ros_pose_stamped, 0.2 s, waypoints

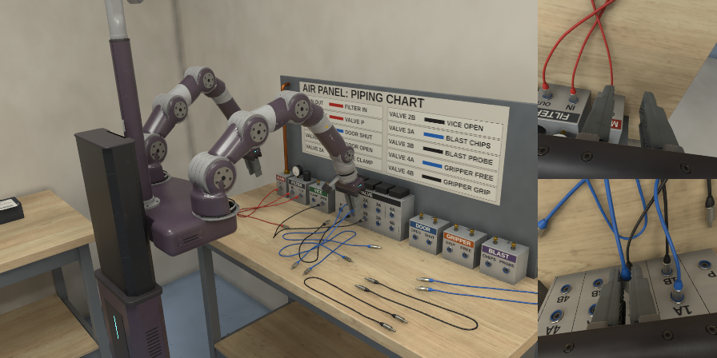R 611 -210 101, 29 0 -96, 2 100 1, 12. L 561 277 136, 25 0 -97, 1 100 0, 32. Base. Camera -624 -1283 802, 59 73 -34, 76 -64 -6
right_pose: {position: {x: 0.6113, y: -0.2101, z: 0.1011}, orientation: {x: 0.012, y: 0.989, z: 0.003, w: 0.145}}
right_gripper: {position: 0.0118}
left_pose: {position: {x: 0.5611, y: 0.2774, z: 0.1359}, orientation: {x: 0.005, y: 0.992, z: -0.002, w: 0.125}}
left_gripper: {position: 0.0315}
base: {forward: 0.0000, left: 0.0000, turn_left: 0.000}

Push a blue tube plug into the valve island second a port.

right_pose: {position: {x: 0.6224, y: -0.2095, z: 0.0979}, orientation: {x: 0.008, y: 0.989, z: 0.003, w: 0.150}}
right_gripper: {position: 0.0000}
left_pose: {position: {x: 0.5611, y: 0.2771, z: 0.1359}, orientation: {x: 0.005, y: 0.992, z: -0.002, w: 0.125}}
base: {forward: -0.0001, left: 0.0000, turn_left: 0.000}
